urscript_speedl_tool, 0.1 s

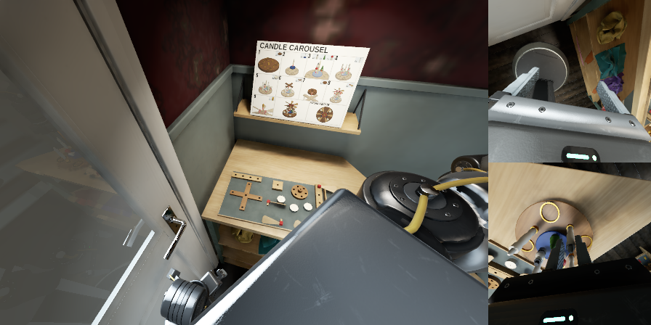R 646 635 308, 0 100 0, 67 0 -74, 22. L -111 688 90, 9 97 24, 72 -23 66, 110. Base. Head -38 47. Camera 747, 0 73 69, 100 0 0

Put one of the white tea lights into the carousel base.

speedl(in_tool([-0.001, 0.006, -0.231, 0.00, 0.00, 0.00]), a=5) # right
rq_move(204) # right
speedl(in_tool([0.000, 0.000, 0.000, 0.00, 0.00, 0.00]), a=5) # left
rq_move(0) # left
set_base([0.000, 0.000, 0.00])
set_head([0.00, 0.00])
